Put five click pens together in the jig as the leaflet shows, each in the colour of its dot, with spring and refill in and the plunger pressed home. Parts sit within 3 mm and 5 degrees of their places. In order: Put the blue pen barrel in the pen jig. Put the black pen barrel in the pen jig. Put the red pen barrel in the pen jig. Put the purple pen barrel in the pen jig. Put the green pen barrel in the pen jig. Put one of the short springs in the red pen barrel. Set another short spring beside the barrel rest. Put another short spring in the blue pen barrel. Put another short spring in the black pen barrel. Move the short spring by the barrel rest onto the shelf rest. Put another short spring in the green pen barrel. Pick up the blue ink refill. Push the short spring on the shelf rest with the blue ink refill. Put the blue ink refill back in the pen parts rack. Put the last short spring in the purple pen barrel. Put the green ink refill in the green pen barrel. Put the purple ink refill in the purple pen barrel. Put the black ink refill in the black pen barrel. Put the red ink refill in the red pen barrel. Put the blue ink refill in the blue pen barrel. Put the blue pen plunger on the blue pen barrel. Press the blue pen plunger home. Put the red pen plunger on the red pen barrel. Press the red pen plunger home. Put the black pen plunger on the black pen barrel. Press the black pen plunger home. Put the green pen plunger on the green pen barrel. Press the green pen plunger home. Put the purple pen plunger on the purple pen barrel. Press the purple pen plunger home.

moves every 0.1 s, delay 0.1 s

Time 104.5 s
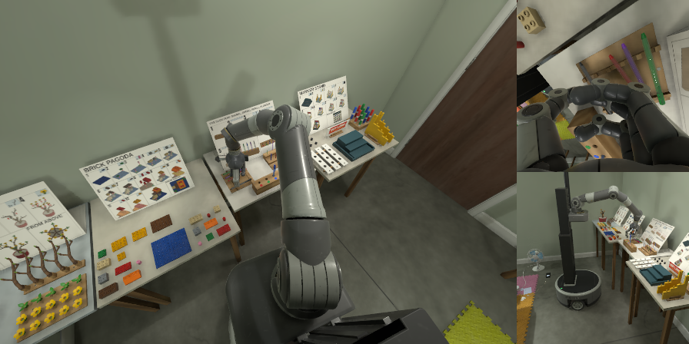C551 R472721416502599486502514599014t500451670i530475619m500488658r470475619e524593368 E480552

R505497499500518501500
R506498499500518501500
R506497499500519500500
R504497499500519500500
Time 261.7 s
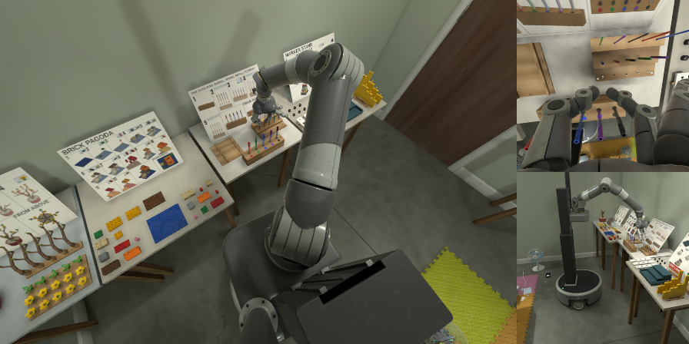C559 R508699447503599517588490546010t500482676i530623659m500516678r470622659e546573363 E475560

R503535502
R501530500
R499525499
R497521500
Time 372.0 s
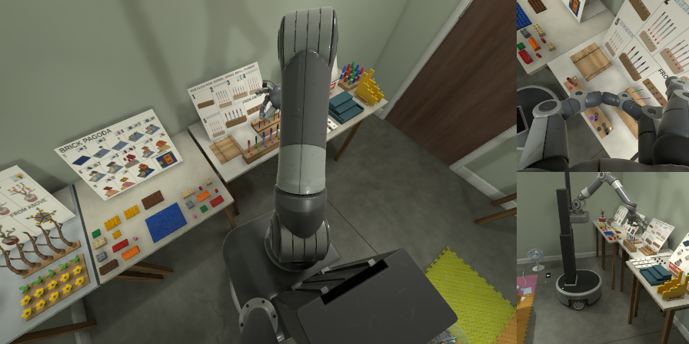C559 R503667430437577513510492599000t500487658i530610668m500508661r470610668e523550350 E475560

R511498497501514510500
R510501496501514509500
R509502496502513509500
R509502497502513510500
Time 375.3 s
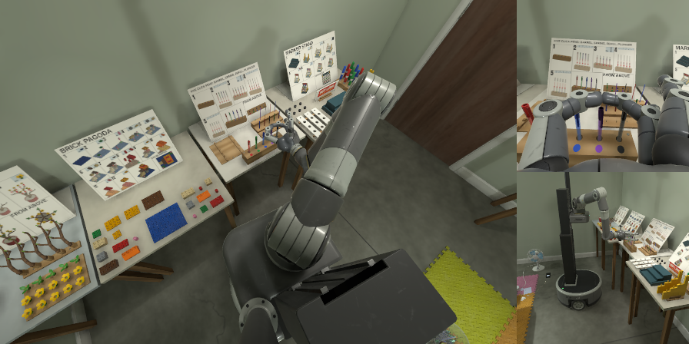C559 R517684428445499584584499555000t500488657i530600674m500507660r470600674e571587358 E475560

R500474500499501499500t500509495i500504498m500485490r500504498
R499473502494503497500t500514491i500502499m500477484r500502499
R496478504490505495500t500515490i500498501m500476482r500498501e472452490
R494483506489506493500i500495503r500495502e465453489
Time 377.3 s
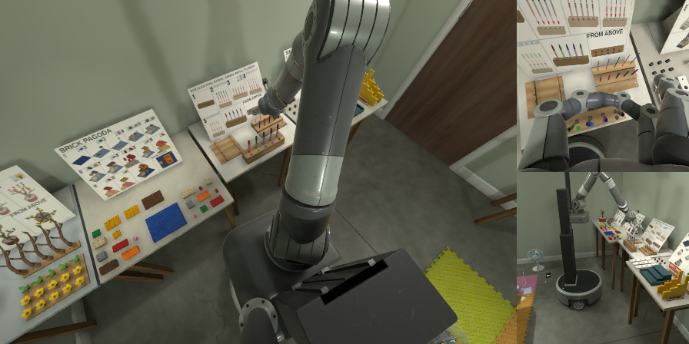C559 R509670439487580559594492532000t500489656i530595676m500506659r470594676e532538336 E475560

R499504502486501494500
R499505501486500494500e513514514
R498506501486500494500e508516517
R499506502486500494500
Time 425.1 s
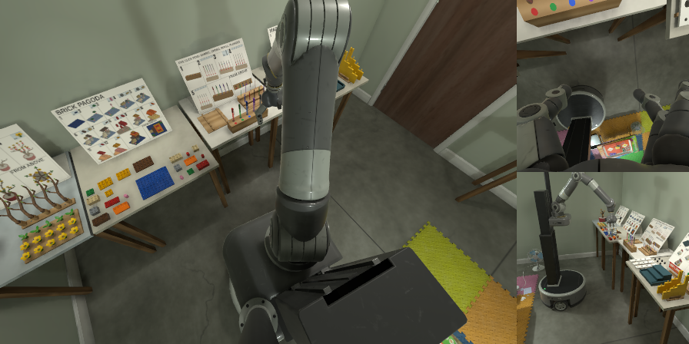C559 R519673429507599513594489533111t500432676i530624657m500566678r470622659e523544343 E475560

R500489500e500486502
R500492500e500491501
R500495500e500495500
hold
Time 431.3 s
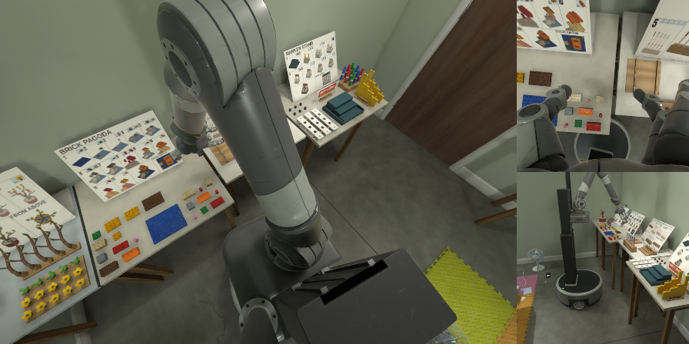C559 R431671380475589539580496560111t500432676i530624657m500566678r470622659e490530309 E475560

B469500500
B458500500
B449500499
B442500499
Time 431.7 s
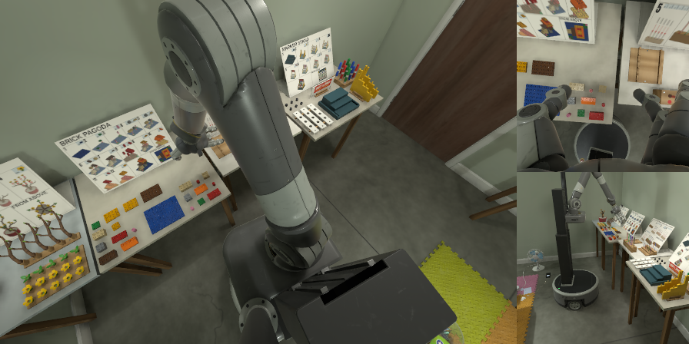C559 R431671380475589539580497560111t500432676i530624657m500566678r470622659e490530309 E475560

B439500500
B439500500
B443500499
B449500499
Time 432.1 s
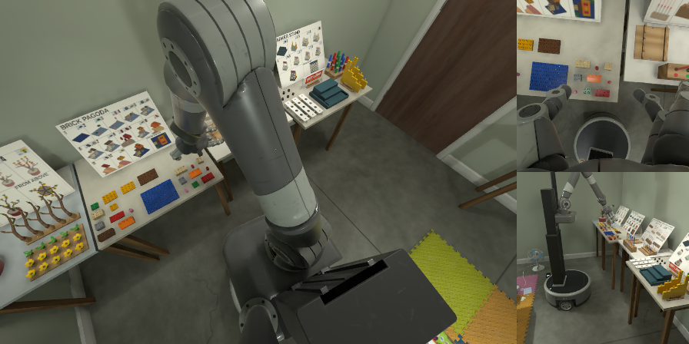C559 R431671380474589539580496560111t500432676i530624657m500566678r470622659e488530312 E475560

B458500500
B470500500
B483500500
hold
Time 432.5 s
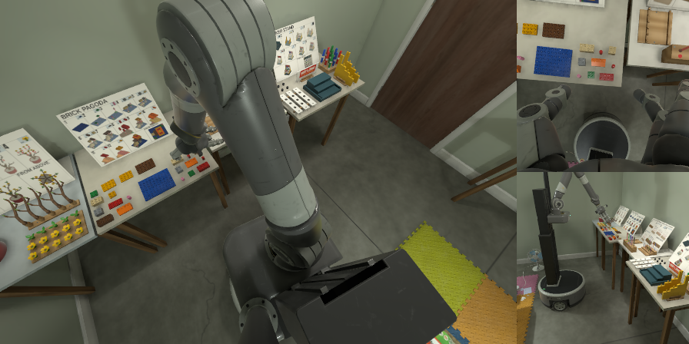C559 R431670380474588539580496560111t500432676i530624657m500566678r470622659e489530310 E475560

hold
hold
hold
hold
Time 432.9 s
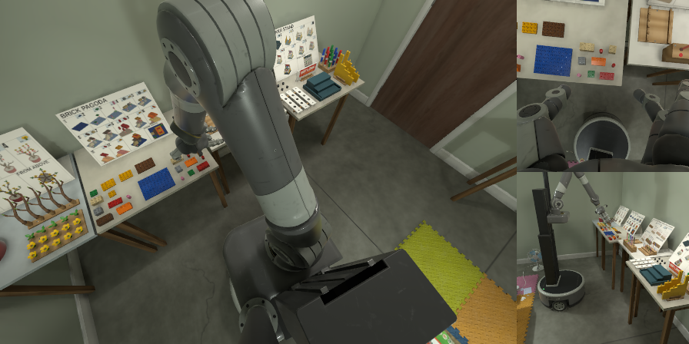C559 R431671380475589539580496560111t500432676i530624657m500566678r470622659e490530309 E475560

hold
R513510505503499502500t500498500m500502500
R526520509505499505500t500489500m500510500
R533526510507498506500t500483501m500518500
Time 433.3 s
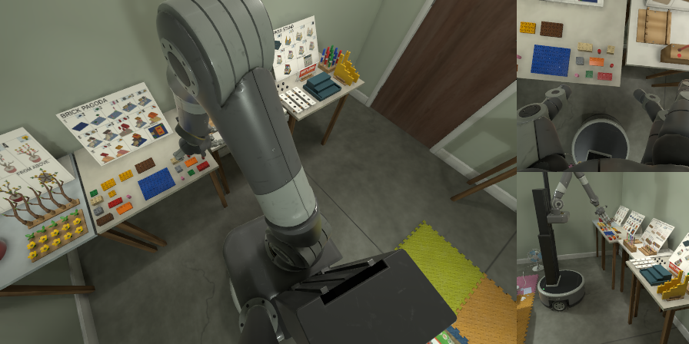C559 R433672381473588540579496561112t500432676i530624657m500567678r470622659e489530309 E475560

R537529510508498507500t500478500m500521499
R537531509508498507500t500485500
R538532510509498507500t500491499
R538532512509498507500m500502500e490532545
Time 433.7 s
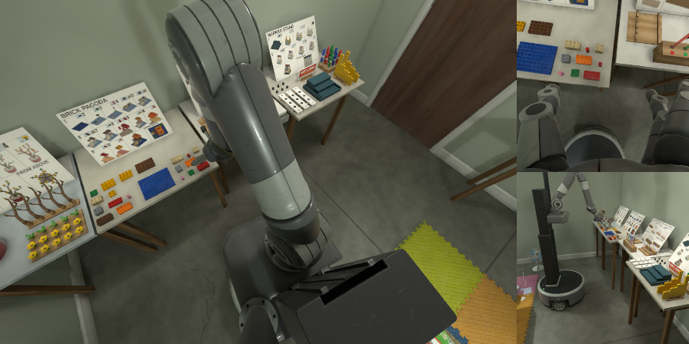C559 R449686386463579549577497563152t500409676i530624657m500590678r470622659e487536320 E475560

R538531513509498508500e496538551
R536530512508498508500e504543554
R535528511508498507500e512545552
R533525510507498507500e518543547
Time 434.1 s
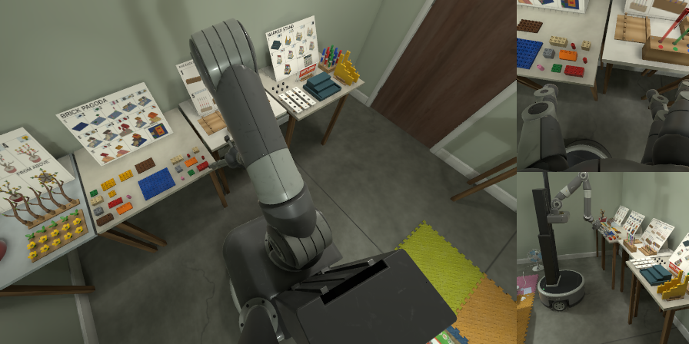C559 R465699392453567557575497566152t500407676i530624657m500591678r470622659e485552340 E475560

R529522509507499506500
R524518507506499505500
R519515505504499504500
R511509503
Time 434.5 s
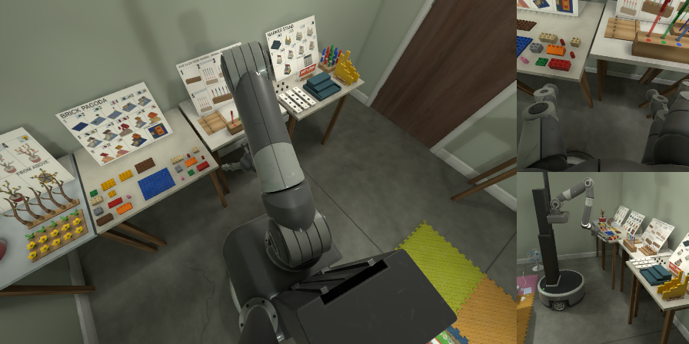C559 R477707395447558562574497567152t500407676i530624657m500591678r470622659e493569358 E475560

R504503501501500501500
hold
hold
hold
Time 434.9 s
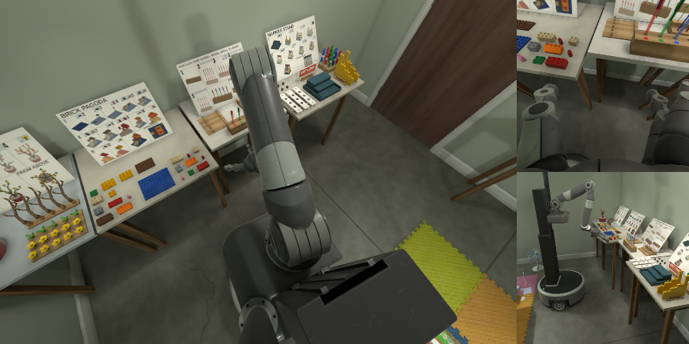C559 R479709396446556562574497567152t500407676i530624657m500591678r470622659e497573362 E475560

R500501500
R500504500e498504499
R500508500e498508499
R500511500e499511499
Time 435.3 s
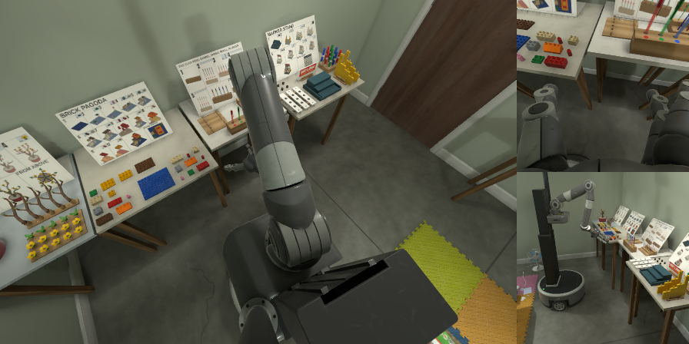C559 R479709396446556562574497567152t500407676i530624657m500591678r470622659e497573362 E475560

R500514500e500513500
R500517500e500517500
R500520500e500519500
R500523500e500522500
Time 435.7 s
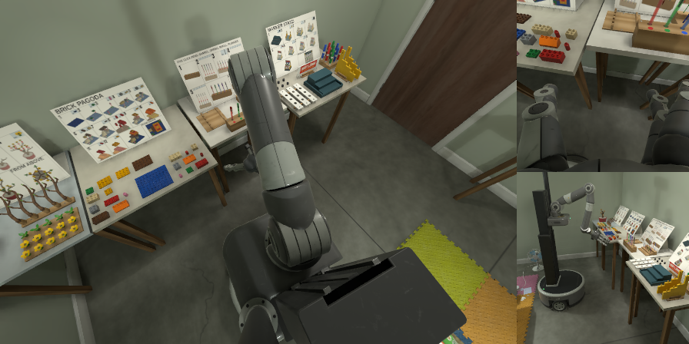C559 R479709396446556562574497567152t500407676i530624657m500591678r470622659e497572362 E475560

R500525500e500525502
R500526500e500526503
R500523500e500523501
R500521500e500521500
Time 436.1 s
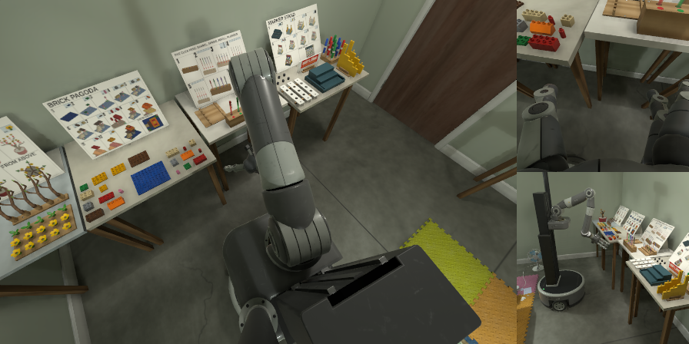C559 R479711396446556562574497567152t500407676i530624657m500591678r470622659e497574362 E475560

R500520500e500520500
R500520500e500520500
R500521500e500520500
R500521499e500521500
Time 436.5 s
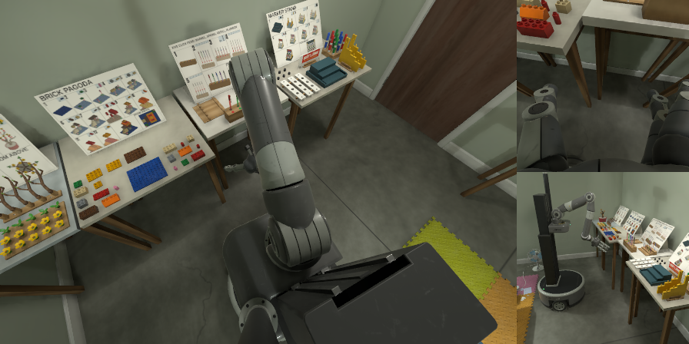C559 R479711396446556562574497567152t500407676i530624657m500591678r470622659e497574363 E475560

R500520500e500519499
R500521500e500520499
R500522500e500521500
R500522500e500522500
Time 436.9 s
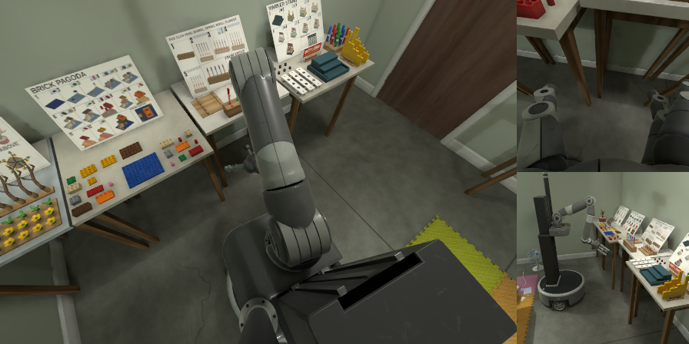C559 R479710396446556562574497567152t500407676i530624657m500591678r470622659e497573363 E475560

R500521500e500521500
R500522500e500521500
R500521500e500520499
R500521500e500521499
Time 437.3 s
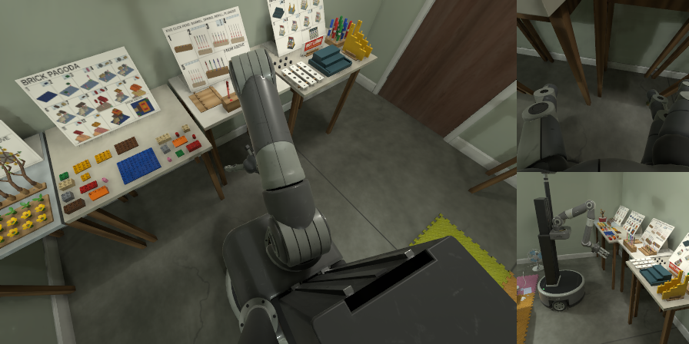C559 R479711396446556562574497567152t500407676i530624657m500591678r470622659e497574363 E475560

R500522500e499522500
R500522499e499521500
R500522500e500521500
R500522500e500522500
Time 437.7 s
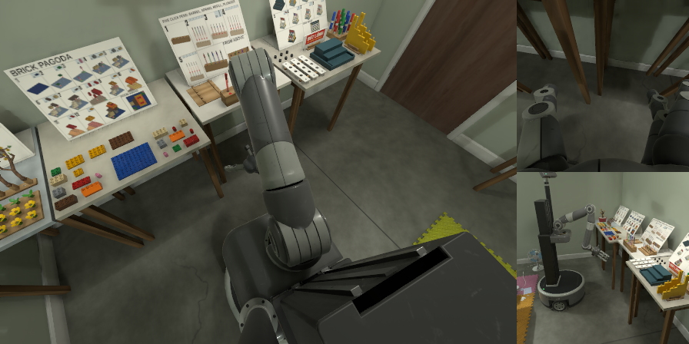C559 R479710396446556562574497567152t500407676i530624657m500591678r470622659e497573362 E475560

R500523500e500522500
R500522500e500522500
R500522500e500521500
R500522500e500521500
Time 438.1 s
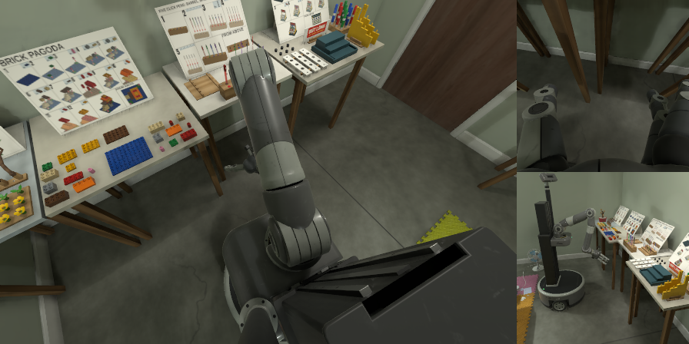C559 R479710396446556562574497567152t500407676i530624657m500591678r470622659e497574363 E475560

R500521500e500521500
R501520500e500520500
R501520500e500519499
R500522500e500522500
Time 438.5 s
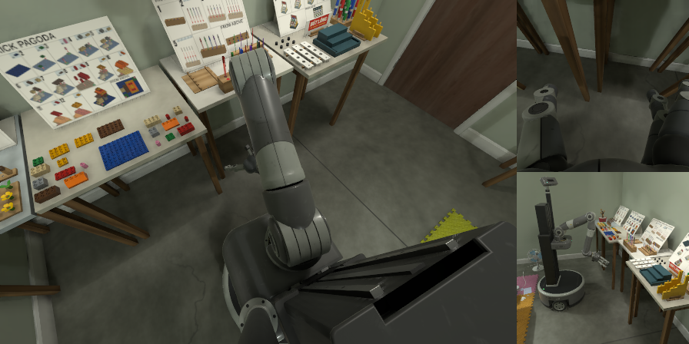C559 R479710396446556562574497567152t500407676i530624657m500591678r470622659e497574363 E475560

R500522500e499522500
R500521500e499521500
R500520500e500520500
R500520500e500520500
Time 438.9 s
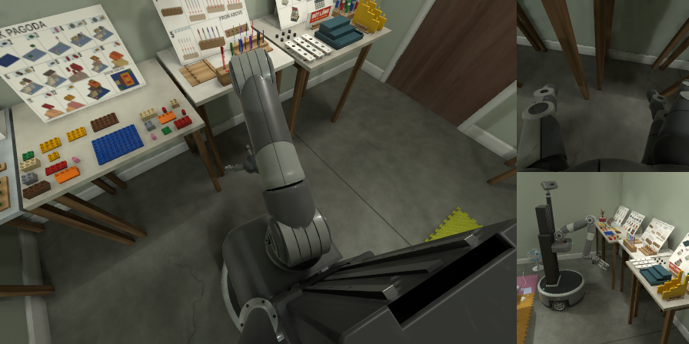C559 R479710396446556562574497567152t500407676i530624657m500591678r470622659e497574363 E475560

R500520500e500520500
R500520499e500519500
R500518500e500518499
R500515500e499514497
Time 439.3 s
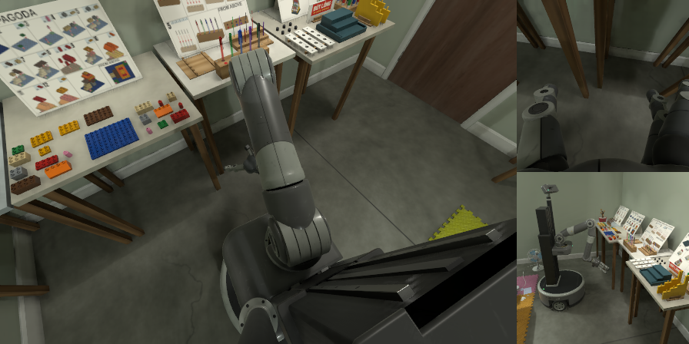C559 R479710396446556562574497567152t500407676i530624657m500591678r470622659e497574363 E475560

R500512500e499511496
R500509500e500509498
R500506500
hold
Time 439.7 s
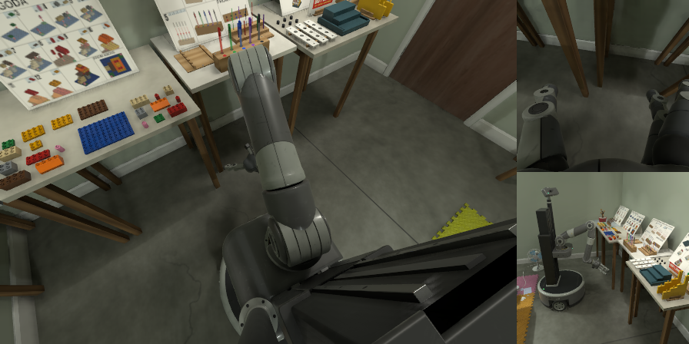C559 R479708396446556562574497567152t500407676i530624657m500591678r470622659e497572361 E475560

hold
hold
hold
R500503500e499502499
R500507500e499507499
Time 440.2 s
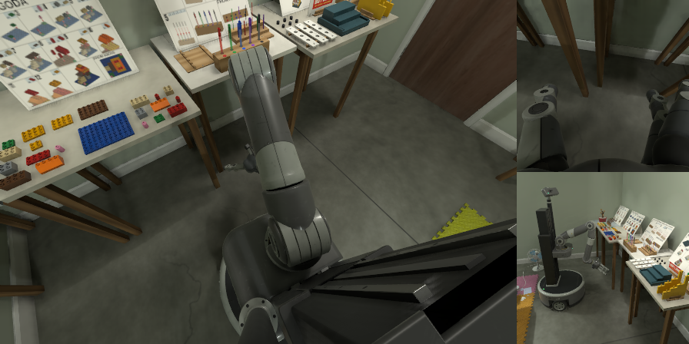C559 R479709396446556562574497567152t500407676i530624657m500591678r470622659e497573362 E475560

R500512500e500512500
R500516500e500516500
R500521500e500521500
R500525500e500525502
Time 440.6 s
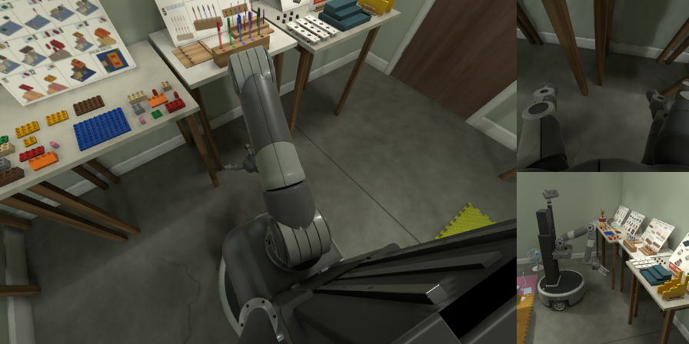C559 R479709396446556562574497567152t500407676i530624657m500591678r470622659e497573362 E475560

R500527500e501527503
R500525500e501525502
R500522500e500522500
R500520500e500520499
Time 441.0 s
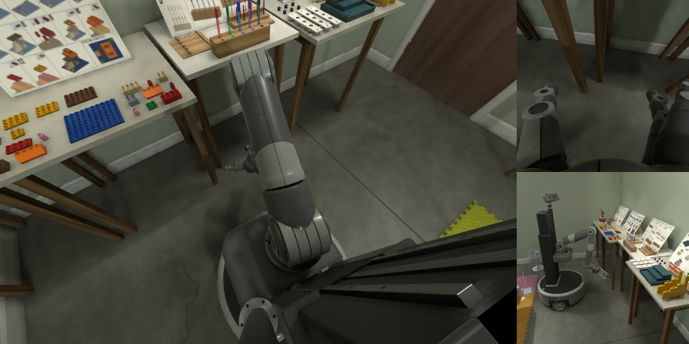C559 R479710396446556562574497567152t500407676i530624657m500591678r470622659e497574363 E475560

R500523500e500522500
R500523500e500523501
R500521500e500520500
R500520500e500520499
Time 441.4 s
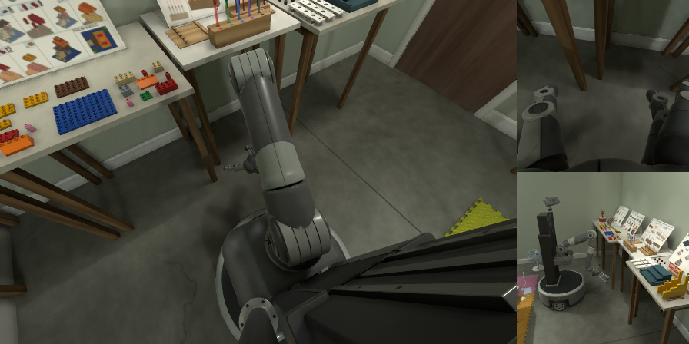C559 R479711396446556562574497567152t500407676i530624657m500591678r470622659e497574363 E475560

R500521499e500521499
R500521499e500521500
R500521500e500521500
R500523500e500522501
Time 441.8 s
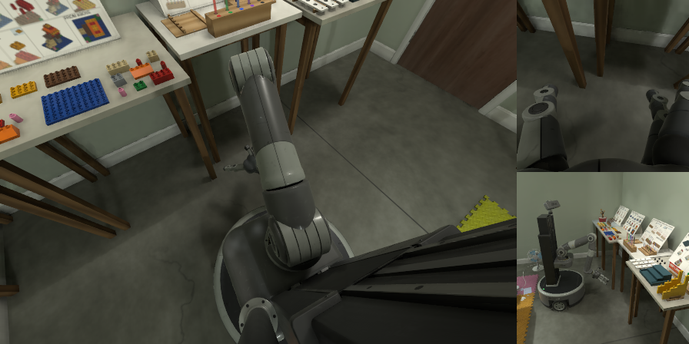C559 R479710396446556562574497567152t500407676i530624657m500591678r470622659e497574363 E475560

R500522500e500521500
R500521500e500520499
R500521500e500521500
R500520500e499520500
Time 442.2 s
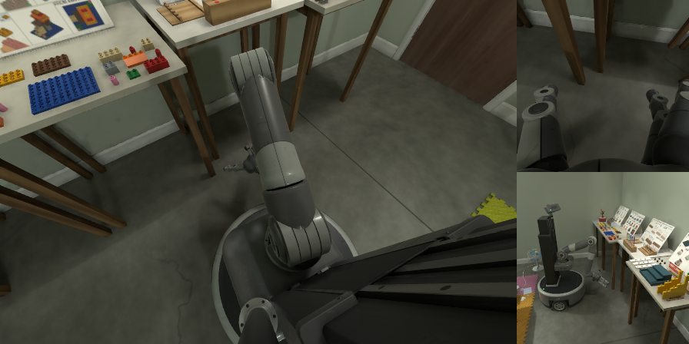C559 R479710396446556562574497567152t500407676i530624657m500591678r470622659e497573363 E475560

R500520500e500520500
R500520500e500519499
R500517500e499516497
R500512500e499512497
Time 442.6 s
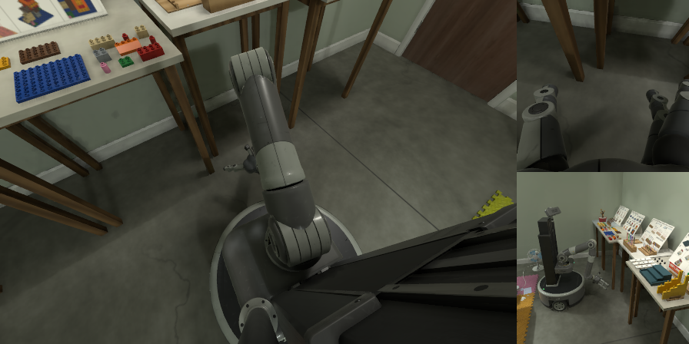C559 R479710396446556562574497567152t500407676i530624657m500591678r470622659e497573362 E475560

R500507500e499507498
Re500503500
hold
hold
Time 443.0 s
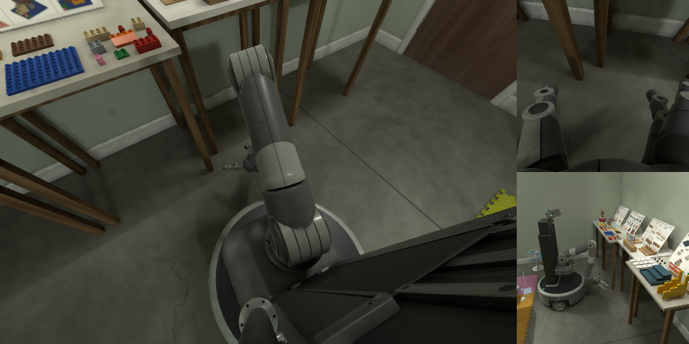C559 R478708396446556562574497567152t500407676i530624657m500591678r470622659e497573361 E475560

hold
hold
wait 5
R515500501497504498500
R529500502494509496500
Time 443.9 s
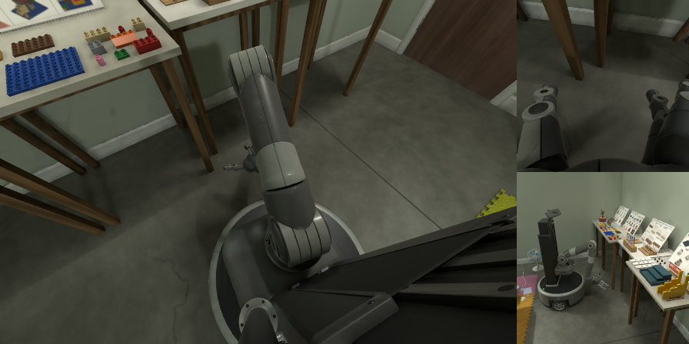C559 R479709396446557562574497567152t500407676i530624657m500591678r470622659e497573362 E475560

R535499502492511496500e505485493
R537500501491512496500e503486492
R539500503492512496500e504486493
R539501504492512495500e505487493
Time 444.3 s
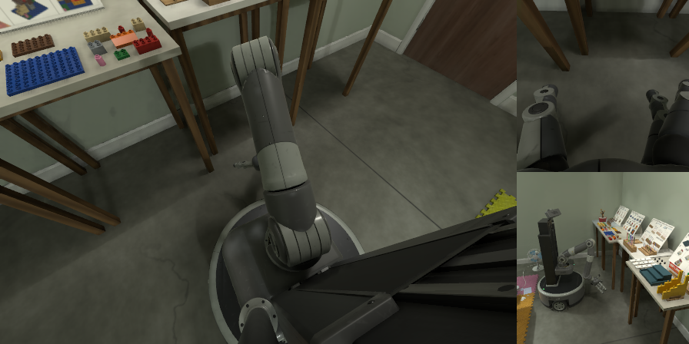C559 R493709397459566563583500555152t500407676i530624657m500591678r470622659e499567359 E475560

R539501504491512495500e505487493
R539500504491512495500e504488493
R538500504492512495500e503489493
R535500504492511495500e503490493
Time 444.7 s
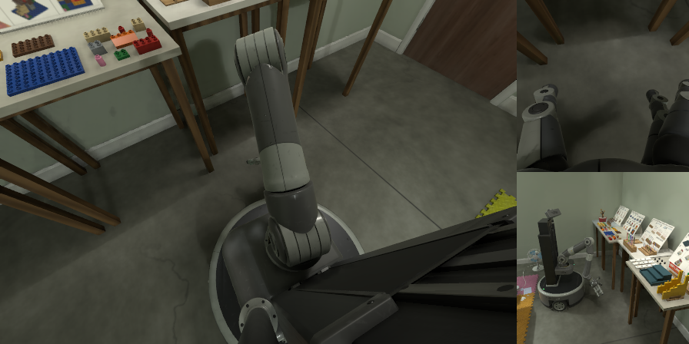C559 R514710398476577559593500537152t500407676i530624657m500591678r470622659e502562357 E475560

R532499503492511496500e504490494
R530499502493510496500e504491495
R526499502494508496500e504494496
R522499501495507497500e504495497
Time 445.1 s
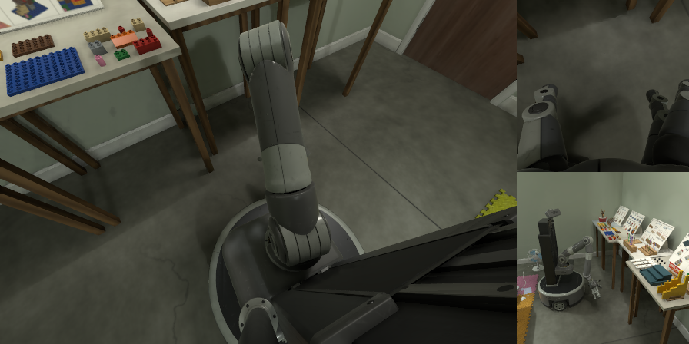C559 R528710399490584553597498522152t500407676i530624657m500591678r470622659e504558354 E475560

R513500500497504498500e502497498
R505500500e500500499
hold
hold
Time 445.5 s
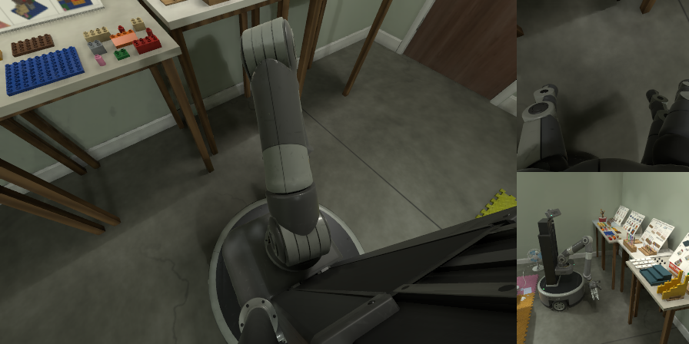C559 R533709399494586551598497518152t500407676i530624657m500591678r470622659e506557354 E475560

R503501518504501501500
R507501537509502501500
R508502545511502501500e503520515
R508502546512502502500e503522516
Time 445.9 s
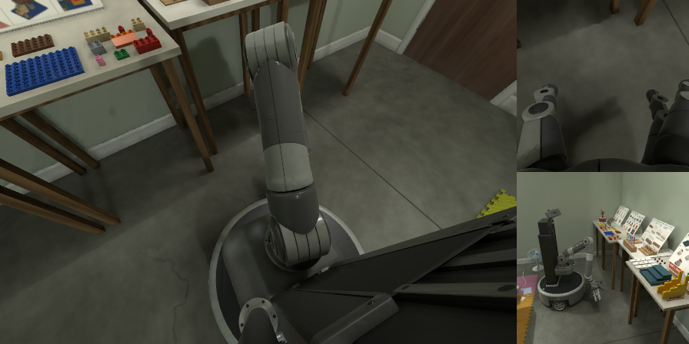C559 R535710410494581558599496516152t500407676i530624657m500591678r470622659e507559356 E475560

R510502547513502502500
R510501547513502501500
R511501547513502501500
R510502546513502502500e508527515
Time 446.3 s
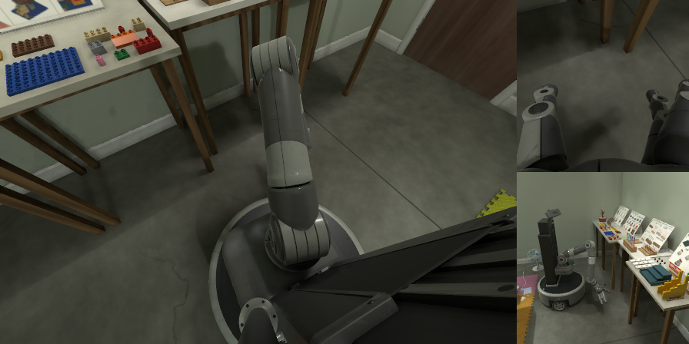C559 R539710431494570571599496512152t500407676i530624657m500591678r470622659e510569363 E475560

R509502545512503502500
R507500544511502501500
R507499538510502501500
R506500529508502501500e504518507
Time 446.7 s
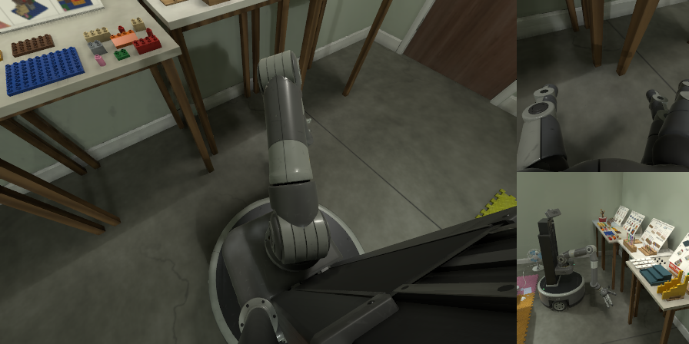C559 R543710451494557582600497509152t500407676i530624657m500591678r470622659e514579368 E475560

R504500516
R501500505502500500500
hold
hold
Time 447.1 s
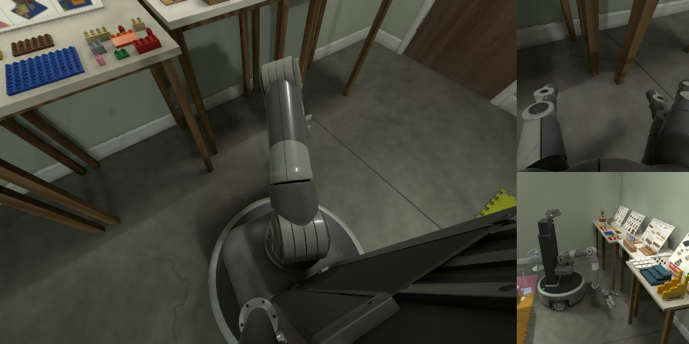C559 R544710456495552585600497508152t500407676i530624657m500591678r470622659e515584370 E475560

R518500498501501500500
R536501496501502500500
R547501497e527506503
R549500499501502500500e528508502
